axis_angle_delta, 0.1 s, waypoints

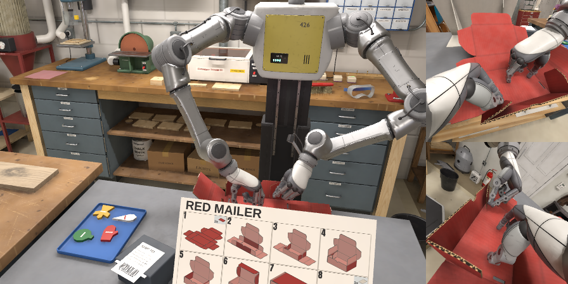R 553 -95 858, 0 1 -100, -3 100 1, 41, tips 12 12 133, 16 90 135, 7 47 80, -11 43 71. L 498 -3 872, -5 -57 -82, -99 -6 11, 0, tips 17 -42 134, 19 -52 134, 7 -48 68, -11 -46 60. Base. Camera 1538 18 1568, -88 -21 -43, -23 97 -1

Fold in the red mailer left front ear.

right position: -0.1 0.1 -1.0; rotation: 0.65 0.08 0.76 0.5; gripper: 3.8; thumb: 0.1 0.4 0.0; index: 0.1 0.2 0.0; middle: 0.0 0.0 0.0; ring: 0.0 0.0 -0.1
left position: 0.0 0.4 0.6; rotation: -0.83 0.28 0.49 0.1; gripper: 0.0; thumb: 0.4 -3.1 -1.5; index: 0.5 2.7 -1.5; middle: 0.0 0.0 0.0; ring: 0.0 0.0 0.0
base: 0.0 0.0 0.0
